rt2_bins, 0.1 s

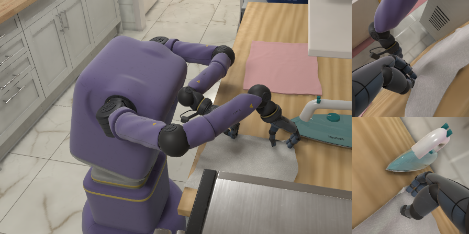R 696 -196 917, -3 -14 -99, 97 25 -6, 34, tips 17 15 105, 26 64 105, 7 64 105. L 529 -179 913, 55 -17 -82, -78 24 -58, 0, tips 18 -39 103, 26 -49 107, 7 -49 107. Camera 656 -1143 1730, -25 76 -61, 96 27 -6

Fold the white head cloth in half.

0 128 128 128 128 128 128 128 128 128 128 128 129 128 128 128 128 124 130 127 128 128 128 239 128 129 128 128 128 128 128 128 128
